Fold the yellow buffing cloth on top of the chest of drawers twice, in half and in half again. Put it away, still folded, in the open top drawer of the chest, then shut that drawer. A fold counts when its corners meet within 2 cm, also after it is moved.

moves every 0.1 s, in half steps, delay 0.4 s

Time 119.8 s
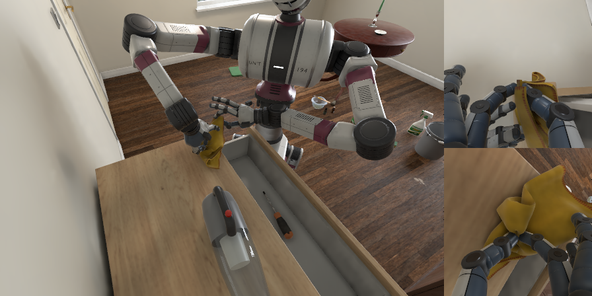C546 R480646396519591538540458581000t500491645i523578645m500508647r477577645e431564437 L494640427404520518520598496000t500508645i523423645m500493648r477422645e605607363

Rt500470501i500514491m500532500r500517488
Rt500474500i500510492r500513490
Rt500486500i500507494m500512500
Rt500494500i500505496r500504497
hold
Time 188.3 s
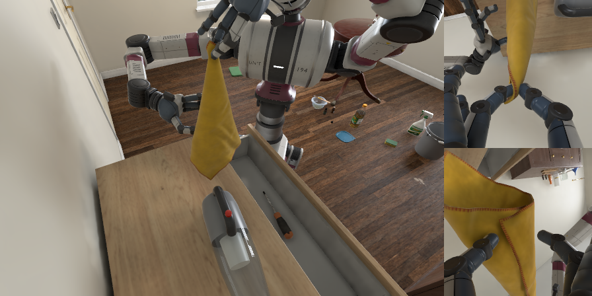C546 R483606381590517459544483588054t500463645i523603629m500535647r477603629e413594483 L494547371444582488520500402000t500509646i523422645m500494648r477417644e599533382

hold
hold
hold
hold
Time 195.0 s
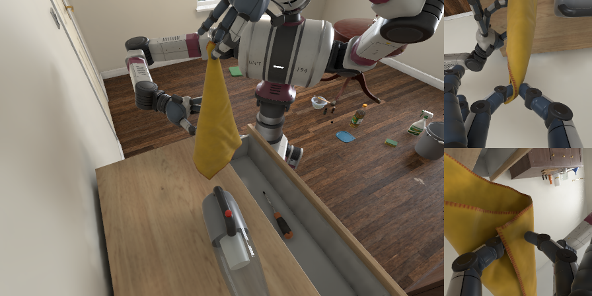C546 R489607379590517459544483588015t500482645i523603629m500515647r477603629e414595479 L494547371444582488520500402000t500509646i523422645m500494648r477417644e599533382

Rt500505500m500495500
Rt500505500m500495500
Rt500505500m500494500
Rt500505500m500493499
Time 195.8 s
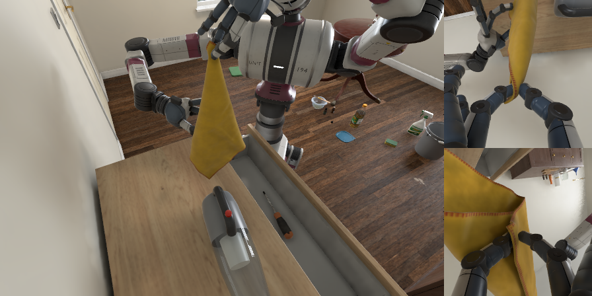C546 R489607378590517459544483588000t500490646i523603629m500507648r477603629e414596478 L494547371444582488520500402000t500509646i523422645m500494648r477417644e599533382

Rt500530481i500493506m500456467r500494505
Ri500493505r500494505
Rt500529482i500493505r500493505
Ri500494504r500493504
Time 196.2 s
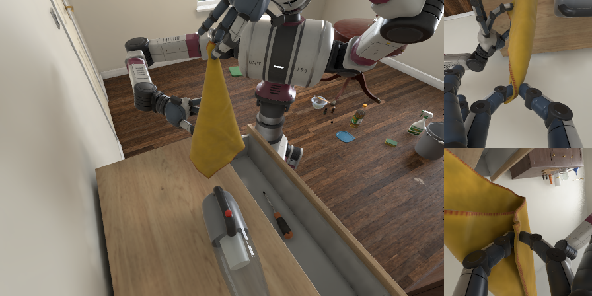C546 R489607378590517459544483588000t500491646i523599632m500507648r477599632e414595478 L494547371444582488520500402000t500509646i523422645m500494648r477417644e599533382

Ri500493504r500493504
Rr500493504
Rt500525484i500495503m500454465r500493504
Ri500494503r500493504
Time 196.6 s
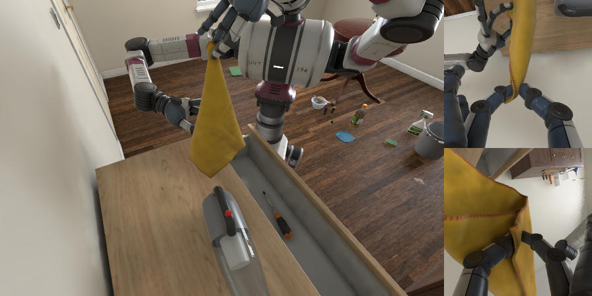C546 R489607378590517459543483588000t500494644i523591639m500508649r477590639e414595478 L494547371444582489520500402000t500509646i523422645m500494648r477417644e599533382

Rt500524485r500494503
hold
Ri500497501r500497501
Ri500497501
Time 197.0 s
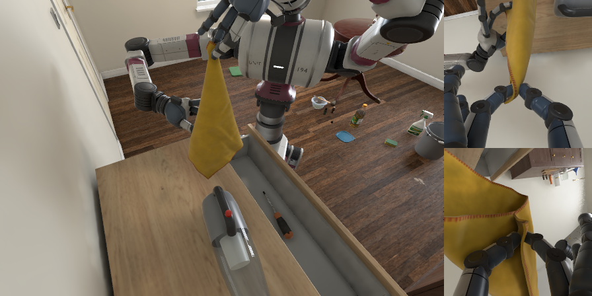C546 R489607378590517459544483588000t500496643i523585642m500509650r477583643e414596478 L494547371444582489520500402000t500509646i523422645m500494648r477417644e599533382

hold
hold
hold
hold
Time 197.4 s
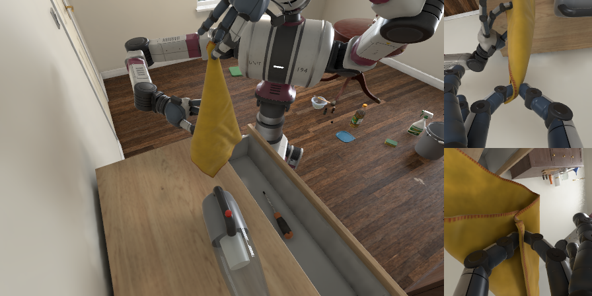C546 R489607378590517459544483588000t500496643i523579644m500509650r477578645e414596478 L494547371444582488520500402000t500509646i523422645m500494648r477417644e599533382

hold
hold
hold
hold
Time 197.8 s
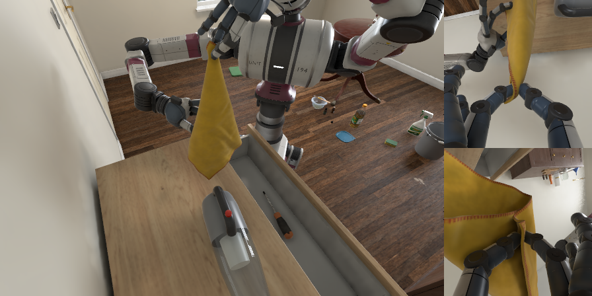C546 R489607378590517459544483588000t500497643i523578645m500509650r477577645e414596478 L494547371444582488520500402000t500509646i523422645m500494648r477417644e599533382

hold
hold
hold
hold
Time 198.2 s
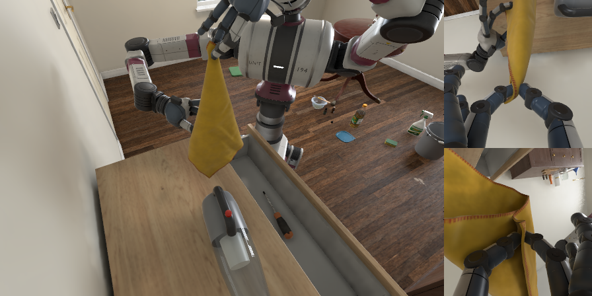C546 R489607378590517459544483588000t500497643i523578645m500509650r477577645e414596478 L494547371444582488520500402000t500509646i523422645m500494648r477417644e599533382

hold
hold
hold
hold
hold
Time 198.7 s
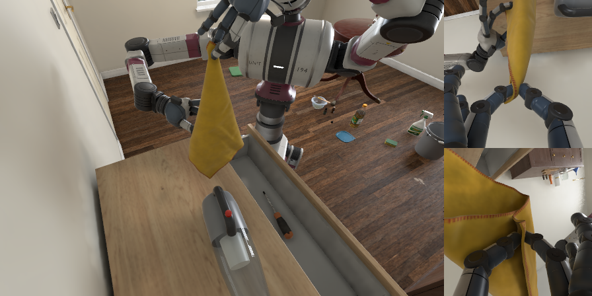C546 R489607378590517459544483588000t500497643i523578645m500509650r477577645e414596478 L494547371444582488520500402000t500509646i523422645m500494648r477417644e599533382

hold
hold
hold
hold
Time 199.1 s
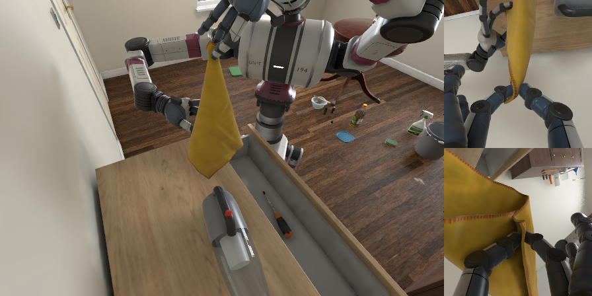C546 R489607378590517459544483588000t500497643i523578645m500509650r477577645e414596478 L494547371444582488520500402000t500509646i523422645m500494648r477417644e599533382

hold
hold
hold
hold
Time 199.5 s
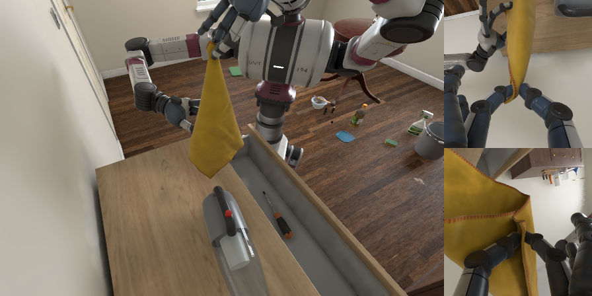C546 R489607378590517459544483588000t500497643i523578645m500509650r477577645e414596478 L494547371444582488520500402000t500509646i523422645m500494648r477417644e599533382

hold
hold
hold
hold
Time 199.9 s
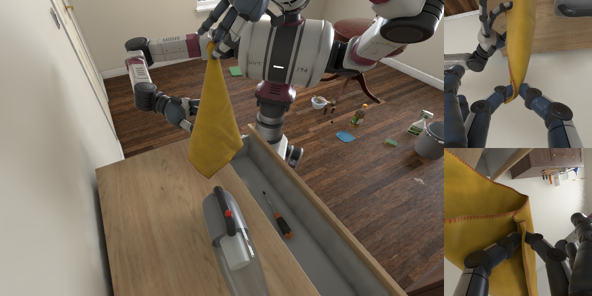C546 R489607378590517459544483588000t500497643i523578645m500509650r477577645e414596478 L494547371444582488520500402000t500509646i523422645m500494648r477417644e599533382

hold
R493490516504502508500 L500506494508490496500
R487482531507504516500 L502512488516478493500
R480476543509504522500 L503514484520470489500
R478472547511502524500 L505516482523468487500
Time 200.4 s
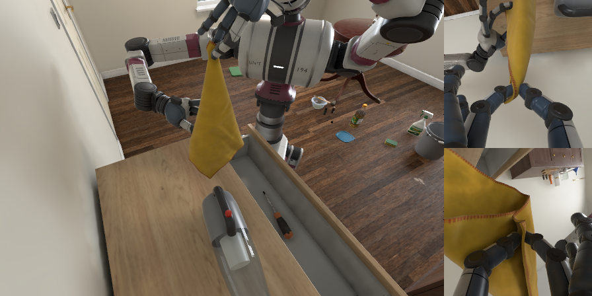C546 R489607378590517459544483588000t500497643i523578645m500509650r477577645e414596478 L494547371444582488520500402000t500509646i523422645m500494648r477417644e599533382

R478472549511502526500 L503520478525466487500
R478472547511504526500 L503520478527464487500
R478470545511502526500 L503520480525464487500
R478470543513502527500 L501522484525466487500
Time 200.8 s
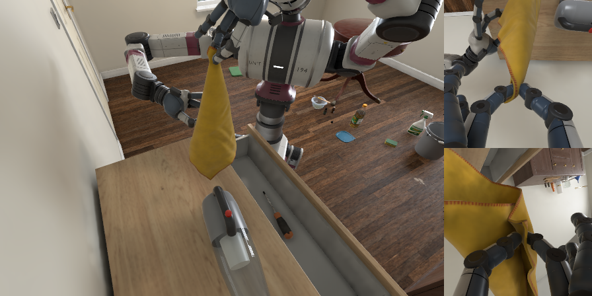C546 R486604383586528458547484587000t500497643i523578645m500509650r477577645e413591484 L495549369450586490533508406000t500509646i523422645m500494648r477417644e596532383

R474470539513506523500t500523486 L497524484522464489500
R475470535513508519500 L495524486518460491500
R475470533515510515500 L492524490514458493500
R475468529517512513500 L490524492514458495500
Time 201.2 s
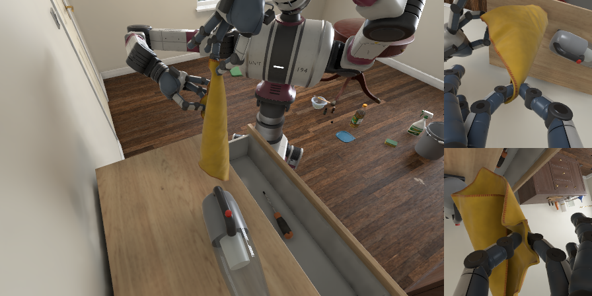C546 R481599394578547459552487584000t500497643i523578645m500509650r477577645e413586492 L495553364460592495557520421000t500509646i523422645m500494648r477417644e589533385

R473468525519512513500 L488526492514458495500
R471468523517512513500 L488528492514458495500
R471466523518512511500 L486528493512458495500
R473466525518512511500 L488526494512458495500
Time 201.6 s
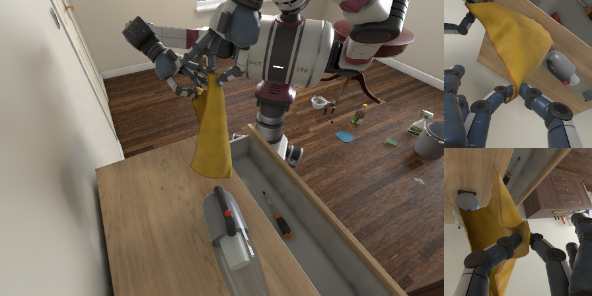C546 R475592402568562460559486580000t500497643i523578645m500509650r477577645e414584496 L495558362468595498579526444000t500509646i523422645m500494648r477417644e582535386

R473468523518512511500 L488528494514458495500
R471468521517512513500 L486528491514458495500
R471468521515512513500 L486528493512458495500
R473468523516512511500 L488526496512460495500
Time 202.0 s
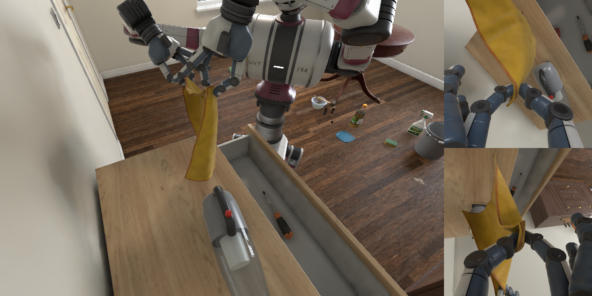C546 R468585408557574464569481570000t500497643i523578645m500509650r477577645e414580495 L492565360473596499594526478000t500509646i523422645m500494648r477417644e576537388

R477472521516512509500 L490524498512464495500e471506515
R481478515514510509500 L492520496510470496500e471490527
R488488507 L494508494504484498500e483488523
R496496504e498502494 L498500496500494500500e494494510
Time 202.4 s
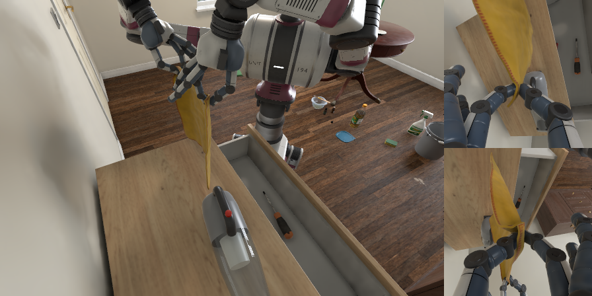C546 R462578413547582468576479561000t500497643i523578645m500509650r477577645e414577492 L489571359477597501597523511000t500509646i523422645m500494648r477417644e571541389

hold
hold
hold
hold
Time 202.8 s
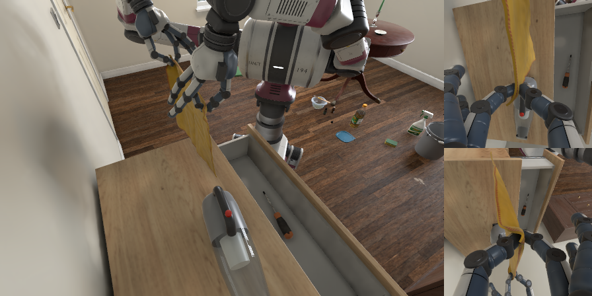C546 R458574416542586472581479555000t500497643i523578645m500509650r477577645e414575489 L487574358479598503594519529000t500509646i523422645m500494648r477417644e567539393

hold
hold
hold
hold
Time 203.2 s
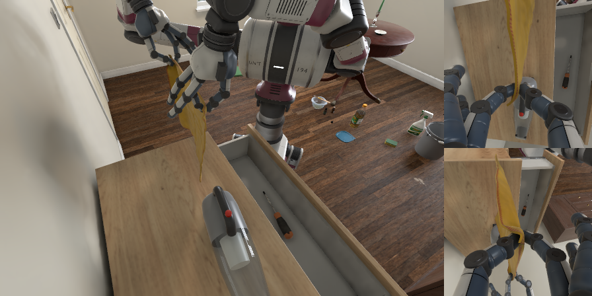C546 R459574416542587472581479555000t500497643i523578645m500509650r477577645e414576489 L487574358479598503594519530000t500509646i523422645m500494648r477417644e567540393

hold
hold
hold
hold
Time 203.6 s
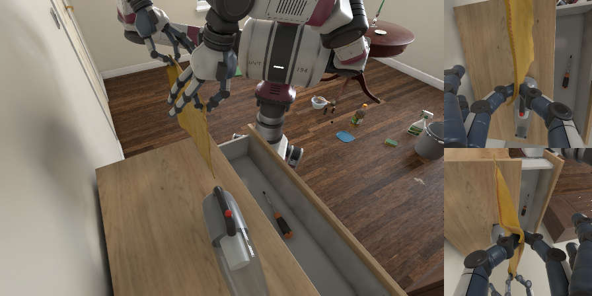C546 R459574416542587472581479555000t500497643i523578645m500509650r477577645e414576489 L487574358479598503594519530000t500509646i523422645m500494648r477417644e567539393

hold
hold
hold
hold
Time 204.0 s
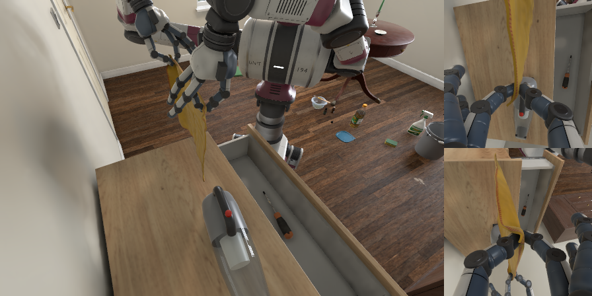C546 R459574416542587472581479555000t500497643i523578645m500509650r477577645e414576489 L487574358479598503594519530000t500509646i523422645m500494648r477417644e567539393

hold
hold
hold
hold
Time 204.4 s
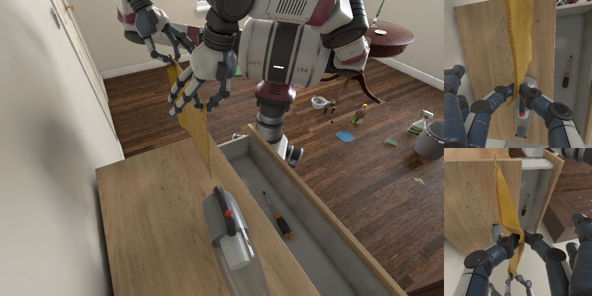C546 R459574416542587472581479555000t500497643i523578645m500509650r477577645e414576489 L487574358479598503594519530000t500509646i523422645m500494648r477417644e567539393

hold
hold
hold
hold
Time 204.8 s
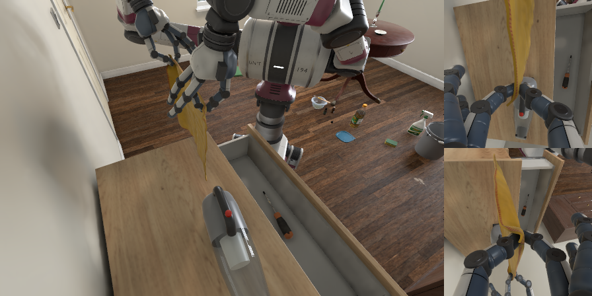C546 R459574416542587472581479555000t500497643i523578645m500509650r477577645e414576489 L487574358479598503594519530000t500509646i523422645m500494648r477417644e567539393

hold
hold
hold
hold
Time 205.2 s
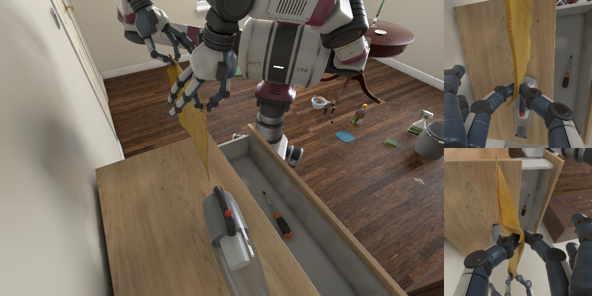C546 R459574416542587472581479555000t500497643i523578645m500509650r477577645e414576489 L487574358479598503594519530000t500509646i523422645m500494648r477417644e567539393

hold
R492506498 L498502494498504504500
R486512493 L492504492496508506500
R484514491 L488506492494510508500
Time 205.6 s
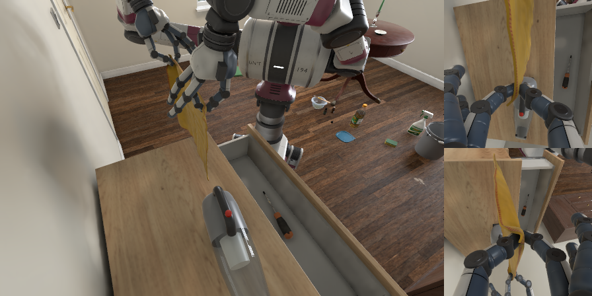C546 R459574416542587472581479555000t500497643i523578645m500509650r477577645e414576489 L487574358479598503594519530000t500509646i523422645m500494648r477417644e567539393

R484514491498498498500 L488508492494510510500
R484514491 L490506490494510510500
R484514491498500498500 L490506490496508510500
R484514491498500498500 L486506489496508510500
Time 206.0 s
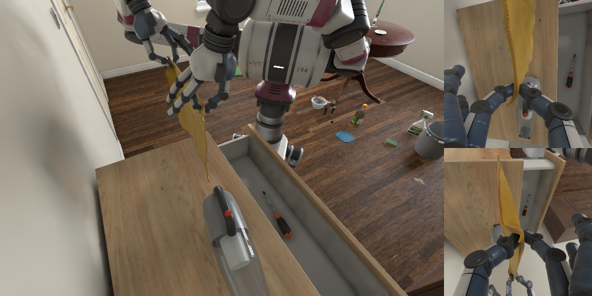C546 R457576415542587473581479555000t500497643i523578645m500509650r477577645e414576489 L486575357477597502594522526000t500509646i523422645m500494648r477417644e567539392

R484514491 L486506491494510510500
R484514491 L488506492494510508500
R486514491498500498500 L492506492494508508500
R494514496 L496508496
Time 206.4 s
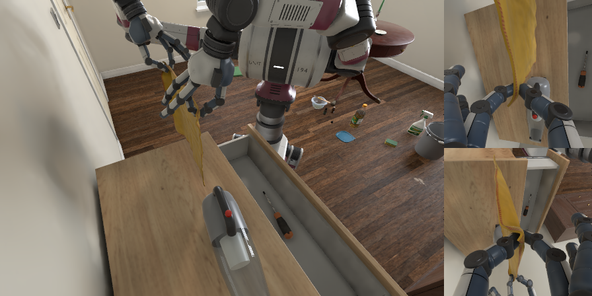C546 R454578413543586472580478556000t500497643i523578645m500509650r477577645e414577490 L483577356470595501593529520000t500509646i523422645m500494648r477417644e570539391

R504514502498498498500 L504512500498504502500
R508516506498498498500 L510514502
R510516506498498496500 L512514502500502500500
R514516509498498494500 L516512507500500498500
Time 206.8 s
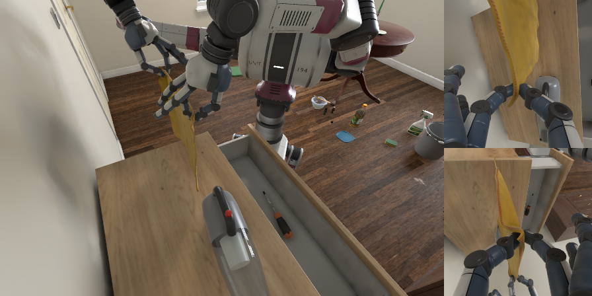C546 R451581411544585471580477556000t500497643i523578645m500509650r477577645e414578491 L481578354465594499593535514000t500509646i523422645m500494648r477417644e571540389

R518518511496496492500 L522514509500500496500
R525520515494494490500 L529514513500502494500
R533520519493494488500 L533516515500502494500
R533520519493494488500 L535518515500502492500
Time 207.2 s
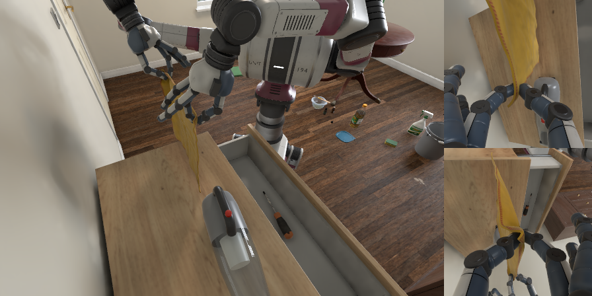C546 R453584412546584471579476557000t500497643i523578645m500509650r477577645e414580493 L482581355465594499593535513000t500509646i523422645m500494648r477417644e574539388

R533522519493494488500 L535518515500502492500
R533526519493492488500 L535522515500502492500
R533530519493492488500 L535528515500500492500
R531536517493494488500 L533532515500502490500e520488503
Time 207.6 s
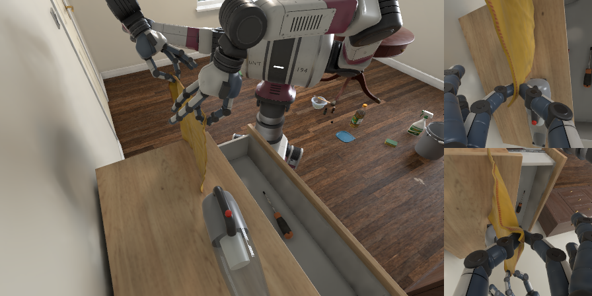C546 R460589415554578469574473561000t500497643i523578645m500509650r477577645e415583501 L489585359469595500594530513000t500509646i523422645m500494648r477417644e581535386

R529540517493494488500 L531534513500502490500e514486507
R527542519493492488500 L531538513500502490500e512486508
R529542519495492488500 L531538515500502492500e512486508
R529542517495494488500 L531538515500502492500e510488508
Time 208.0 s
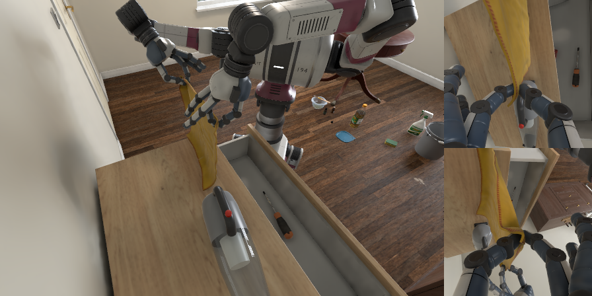C546 R467595419562572468569470566000t500497643i523578645m500509650r477577645e417585509 L496591362475597500596525513000t500509646i523422645m500494648r477417644e586533386

R529540517493494488500 L531538513500500490500e506490508
R525536515493494488500 L530534511500500490500e504490508
R519530513494496490500 L524528509500502494500e504492506
R512520508 L516516505500502496500
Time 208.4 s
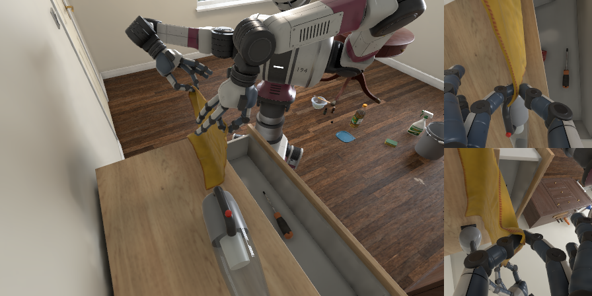C546 R472602422568566468564467570000t500497643i523578645m500509650r477577645e418587514 L502598365480598501597519513000t500508646i523422645m500494648r477417644e588530388

R506508504498498498500
hold
L500500498
hold
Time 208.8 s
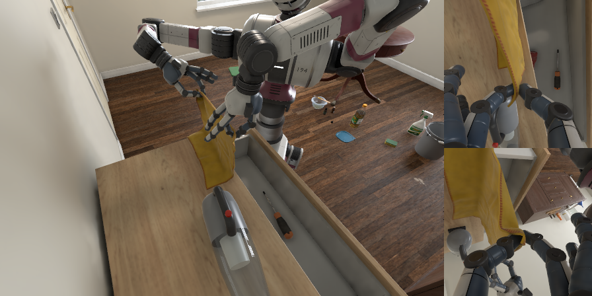C546 R477609424574559468559466573000t500497643i523578645m500509650r477577645e421588520 L507605368486599502598514514000t500508646i523422645m500494648r477417644e589528389

hold
hold
hold
hold
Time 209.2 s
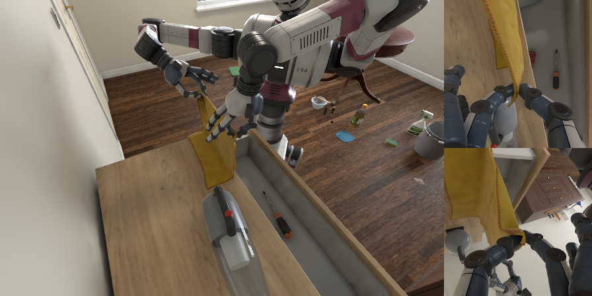C546 R478609424574559468559466574000t500497643i523578645m500509650r477577645e421589520 L508606368486599502598513514000t500508646i523422645m500494648r477417644e589528390

hold
hold
hold
hold
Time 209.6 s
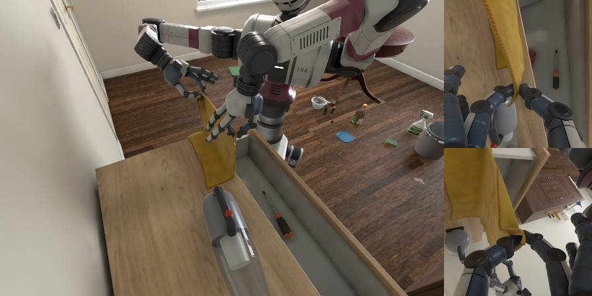C546 R478609424574559468559466574000t500497643i523578645m500509650r477577645e421589520 L508606368486599502598513514000t500508646i523422645m500494648r477417644e589528390

hold
R490484496502502504500 L492484492500502504500
R482466489506506510500 L483468485498502508500
R477456481507508514500 L477458481498502510500
R475452479507508514500 L475452479498502512500
R473450479507508514500 L475450479498502512500
R475450479507508514500 L473452479498502512500
R477454481507508514500 L473456479498502512500
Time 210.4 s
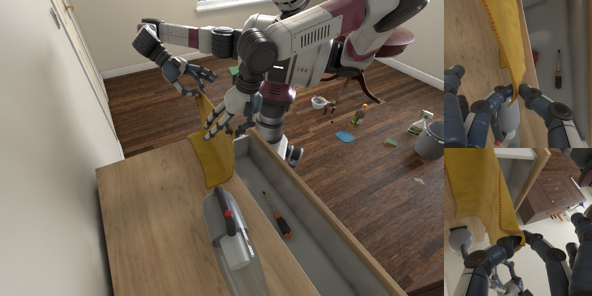C546 R475605423570563468562467571000t500497643i523578645m500509650r477577645e419588516 L505602366483599501598517514000t500508646i523422645m500494648r477417644e589528389

R477460483507508512500 L473462481498502510500
R477466485505506512500 L473466483498500508500
R475470487506504510500 L473470485498500508500
R475472487506504510500 L473472487498502508500
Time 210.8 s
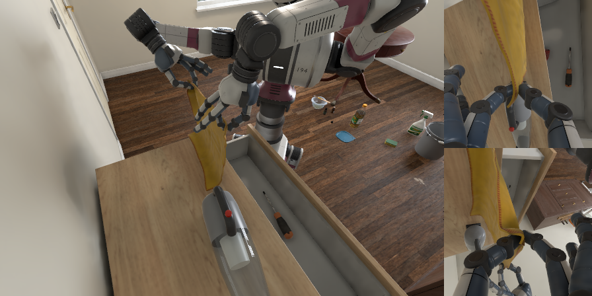C546 R470596419562571468569469566000t500497643i523578645m500509650r477577645e417586508 L500593362476597501596524513000t500509646i523422645m500494648r477417644e588529389

R477472487506506510500 L473474487500502508500
R477474487506506510500 L475474485500500508500
R477478487506506510500 L477478487498500506500
R479486487 L480484489498500504500
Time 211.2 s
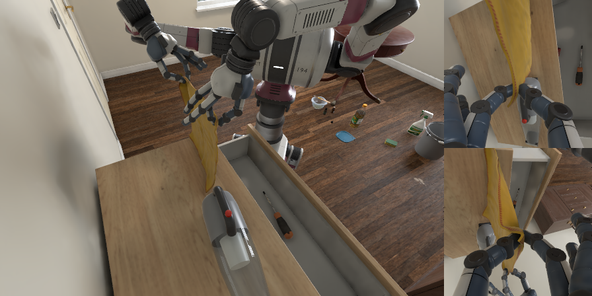C546 R464588415554579469575473561000t500497643i523578645m500509650r477577645e414582498 L493585358469595500594531513000t500509646i523422645m500494648r477417644e584531389

R480492491502502504500 L486490493498502502500
R480496491502502504500 L488494496498504502500
R480498491 L490496494
R482498491502502502500 L490498494500502502500
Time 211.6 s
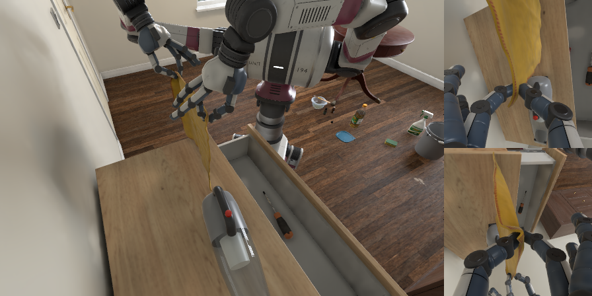C546 R460583412547583471579475557000t500497643i523578645m500509650r477577645e414579493 L488580356465594499593535512000t500509646i523422645m500494648r477417644e581533389

R482500491502502502500 L490496496498504502500
R482500491502502502500 L492498496
R482500491 L492498496498502500500
R482500491502502502500 L492498496500502500500
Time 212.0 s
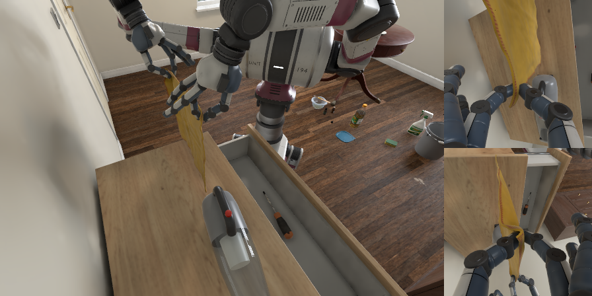C546 R455582410545585471580477555000t500497643i523578645m500509650r477577645e414578491 L486578355464593499593536510000t500509646i523422645m500494648r477417644e578534389

R480500491e499502488 L490498494500504500500
R482498489502502502500e499504486 L490498494498504502500e490514494
R484502491 L492498496e494512492
R490506496500500502500 L498504498
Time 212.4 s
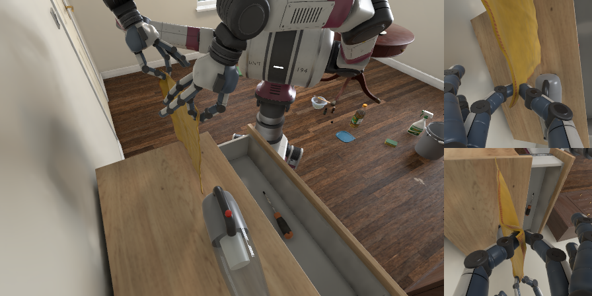C546 R451582408544586472581477554000t500497643i523578645m500509650r477577645e414577489 L483578354463593499593537508000t500509646i523422645m500494648r477417644e575536390

R498510500 L500510500
R502512502 L502512502
R504512502 L504512500
R504512502 L506512500
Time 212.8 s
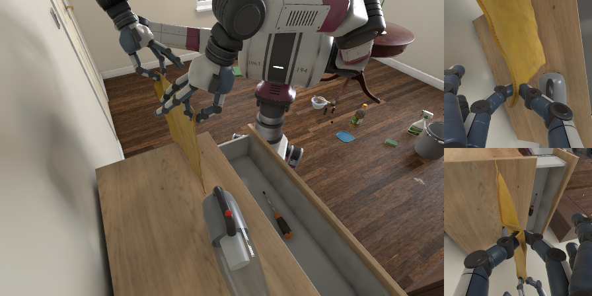C546 R448582406542586473582477553000t500497643i523578645m500509650r477577645e414578487 L482577353462593499592538506000t500509646i523422645m500494648r477417644e573539389

R506512504500500498500 L506512502500500498500
R512516508498498496500 L512516506500500496500
R518522511496498492500 L520520511502498494500
R523524513494498490500 L525522513502498494500
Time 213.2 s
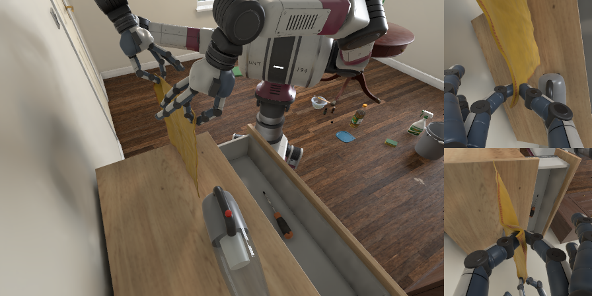C546 R448584406542587472582477553000t500497643i523578645m500509650r477577645e414579488 L482580353462593499592538506000t500509646i523422645m500494648r477417644e575539388

R527522515494496490500 L529522513502498492500
R527522517494496490500 L529522513502498492500
R527526517495496488500 L529522513502498492500
R531528517493494488500 L529528515502498492500
